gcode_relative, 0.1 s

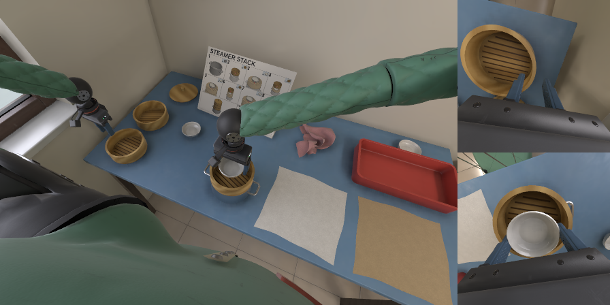R 460 180 147, 0 0 -100, 1 100 0, 89. L 421 747 95, 0 0 -100, 1 100 0, 37. Base. Head 25 55. Camera 126 39 755, 52 24 -82, 42 -91 0

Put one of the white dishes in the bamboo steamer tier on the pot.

T1 G91 G1 X-0.6 Y-0.2 Z-7.6 A0.0 B0.0 C0.0 S86.4
T2 G91 G1 X0.9 Y-1.0 Z-5.9
